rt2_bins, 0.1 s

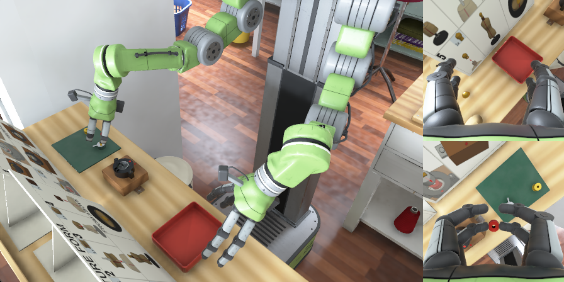R 561 -265 98, 27 -21 -94, -60 -80 0, 15, tips 19 -15 131, 18 16 131, -18 17 131, -18 -17 131. L 565 223 166, 47 -36 -81, -74 -66 -13, 126, tips 18 74 147, 18 -74 147, -18 -74 147, -18 74 147. Base. Camera 864 494 781, -52 -51 -68, -71 71 1

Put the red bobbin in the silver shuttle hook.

0 130 144 127 128 128 136 225 128 128 128 128 128 128 128 128 128 128 128 128 128 128 128 128 128 128 0 128 128 128 128 128 128 128 128 128 128 128 128 128 128 128
